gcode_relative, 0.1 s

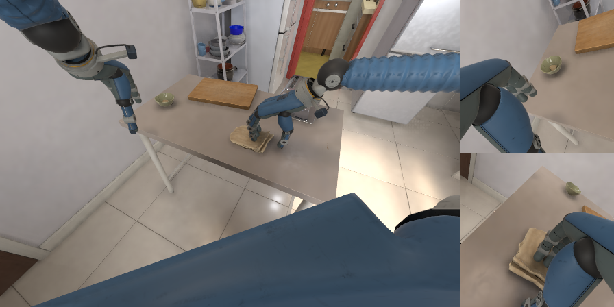R 535 -339 34, -2 -2 -100, 71 70 -2, 84, tips 26 19 198, 37 129 200, 7 130 200, -22 131 194. L 697 136 167, 0 0 -100, -100 0 0, 154, tips 26 17 196, 37 -167 198, 7 -168 200, -22 -169 194. Camera 92 -29 522, 63 -21 -74, -32 -95 0

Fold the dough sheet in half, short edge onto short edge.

T1 G91 G1 X1.3 Y1.1 Z-0.4 A0.0 B0.0 C0.0 S86.1
T1 M100 (middle) 0.0 0.9 0.3
